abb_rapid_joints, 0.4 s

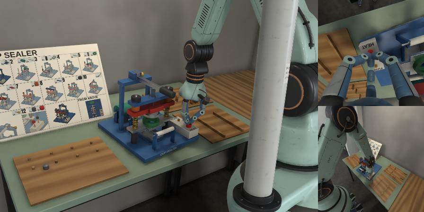R joints 5 24 130 2 19 -52, 349 -32 78, 0 0 -100, 71 70 0, 0, tips 0 -7 146, 7 4 146, -6 4 146. Torso joints 280. Base. Camera -324 650 571, 71 -57 -43, -60 -80 7
MoveAbsJ [4.9,24.1,129.8,2.3,18.6,-51.6], vmax, fine, tool0;
g_MoveTo 0.0;
Set_thumb [0.0,-7.2,145.9];
Set_index [6.8,3.8,146.4];
Set_middle [-6.3,3.7,145.8];
Set_torso [280.2];
Set_base [0.0,0.0,0.0];

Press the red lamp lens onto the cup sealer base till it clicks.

MoveAbsJ [4.8,26.4,129.3,2.0,16.9,-51.2], vmax, fine, tool0;
Set_thumb [0.0,-3.1,143.9];
Set_index [-0.4,-0.5,142.7];
Set_middle [0.1,0.4,142.3];
Set_base [0.1,0.0,0.0];
